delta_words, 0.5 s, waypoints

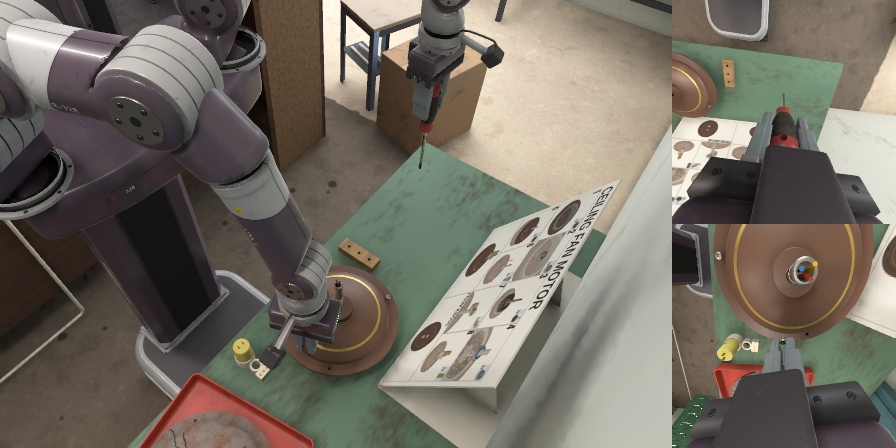R -47 765 340, -1 100 1, 96 1 -27, 8. L 161 594 708, 0 100 0, 67 0 74, 33. Base. Camera 865, 0 80 60, 100 0 0

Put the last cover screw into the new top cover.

R right 33 down 25 near 27 ccw 7 close 8 L right 0 tipaway 0 close 10 B500500500
